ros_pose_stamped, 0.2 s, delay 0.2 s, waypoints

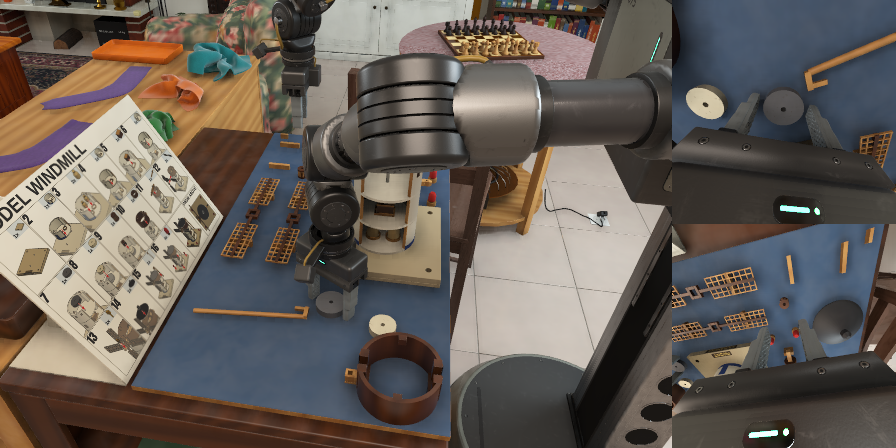R 676 -191 163, 0 0 -100, 3 -100 0, 40. L 538 203 25, 0 0 -100, 87 -50 0, 66. Base. Camera 432 808 661, 13 -78 -61, -99 -17 1
right_pose: {position: {x: 0.6762, y: -0.1912, z: 0.1626}, orientation: {x: -1.000, y: -0.016, z: 0.000, w: 0.001}}
right_gripper: {position: 0.0399}
left_pose: {position: {x: 0.5378, y: 0.2031, z: 0.0250}, orientation: {x: 0.866, y: 0.500, z: 0.001, w: 0.001}}
left_gripper: {position: 0.0656}
base: {forward: 0.0000, left: 0.0000, turn_left: 0.000}

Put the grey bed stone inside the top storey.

right_pose: {position: {x: 0.6765, y: -0.1912, z: 0.1628}, orientation: {x: -1.000, y: -0.016, z: -0.003, w: 0.000}}
left_pose: {position: {x: 0.5375, y: 0.2029, z: 0.0289}, orientation: {x: 0.866, y: 0.499, z: 0.001, w: 0.001}}
left_gripper: {position: 0.0413}
